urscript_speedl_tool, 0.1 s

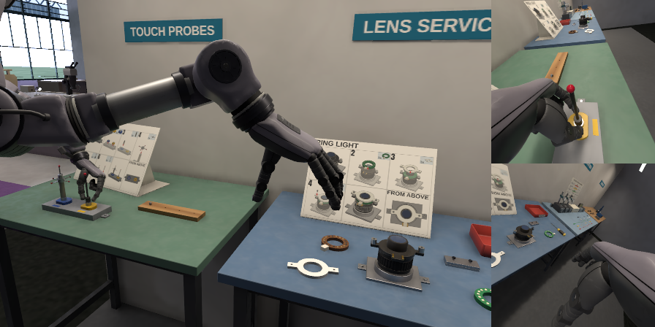R 82 195 498, 6 100 5, 99 -5 -10, 96, tips 15 -12 123, 26 105 124, 5 106 125, -16 106 122, -40 102 103. L -551 458 1117, -9 90 -42, -99 -13 -7, 13, tips 14 -27 124, 22 -65 126, 5 -44 68, -11 -40 61, -27 -38 56. Base. Camera 1399, 1 28 96, 100 -2 0

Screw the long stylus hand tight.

speedl(in_tool([0.000, 0.000, 0.000, 0.00, 0.00, 0.00]), a=5) # right
rq_move(0) # right
set_thumb([0.000, 0.000, 0.000]) # right
set_index([0.000, 0.000, 0.000]) # right
set_middle([0.000, 0.000, 0.000]) # right
set_ring([0.000, 0.000, 0.000]) # right
set_little([0.000, 0.000, 0.000]) # right
speedl(in_tool([-0.001, 0.003, 0.000, 0.45, 0.11, -0.92]), a=5) # left
rq_move(245) # left
set_thumb([0.003, -0.021, 0.000]) # left
set_index([0.001, 0.019, 0.000]) # left
set_middle([0.000, 0.000, 0.000]) # left
set_ring([0.000, 0.000, 0.000]) # left
set_little([0.000, 0.000, 0.000]) # left
set_base([0.000, 0.000, 0.00])
